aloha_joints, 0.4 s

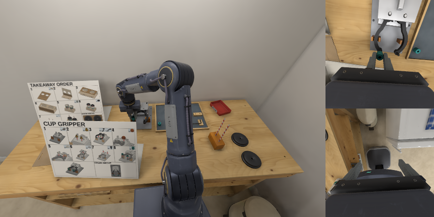R joints -39 18 -3 97 -16 78 41, 373 -49 254, 0 0 -100, 0 -100 0, 110. L joints 93 20 -38 89 28 61 -50, -149 604 105, 0 1 -100, 100 -3 0, 20. Torso joints 528. Base. Head 84 45. Camera -21 83 685, 8 70 -71, 99 -11 0
[1.621, 0.347, -0.665, 1.552, 0.496, 1.066, -0.876, 0.18, -0.676, 0.316, -0.052, 1.687, -0.272, 1.358, 0.712, 1.00, 0.528, 0.000, 0.000, 0.000, 1.464, 0.784]

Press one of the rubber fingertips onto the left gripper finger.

[1.623, 0.355, -0.661, 1.564, 0.504, 1.048, -0.885, 0.00, -0.676, 0.316, -0.052, 1.687, -0.272, 1.357, 0.711, 1.00, 0.528, 0.000, 0.000, 0.000, 1.464, 0.784]
